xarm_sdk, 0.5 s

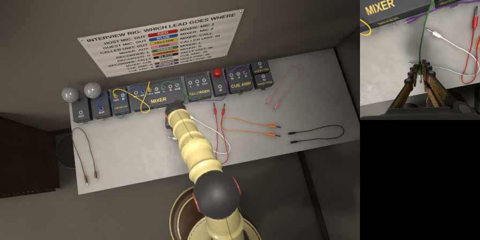R 529 262 99, -7 0 -100, 8 -100 0, 12. Base. Camera 327 219 1294, 21 3 -98, 11 -99 -1
arm.set_servo_cartesian([528.8, 261.9, 99.0, -179.8, 3.9, 4.7])
arm.set_gripper_position(77)
base.move(0.0, 0.0, 0.0)

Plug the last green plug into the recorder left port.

arm.set_servo_cartesian([541.1, 258.9, 183.2, -187.6, -9.9, 6.9])
arm.set_gripper_position(0)
base.move(-0.1, 0.1, 0.0)
